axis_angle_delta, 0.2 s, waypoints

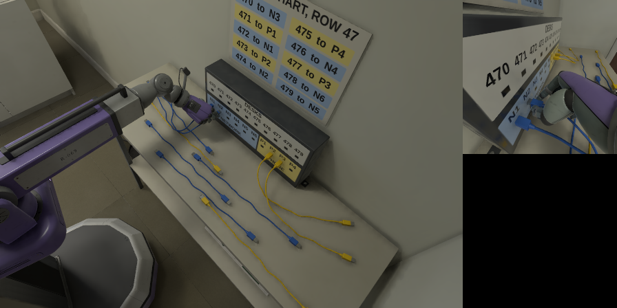R 739 79 82, 60 14 -79, 26 -97 3, 0, tips 15 37 121, 16 63 122, 7 33 70, -8 29 64, -17 31 56. Base. Camera 379 -552 873, 33 46 -82, 85 -52 5

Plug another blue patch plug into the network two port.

position: 0.2 0.4 -0.1; thumb: 0.4 2.6 -1.3; index: 0.4 -2.6 -0.9; middle: 0.0 0.0 0.1; ring: 0.0 0.0 -0.1; little: 0.0 0.0 0.1
base: 0.0 0.0 0.0
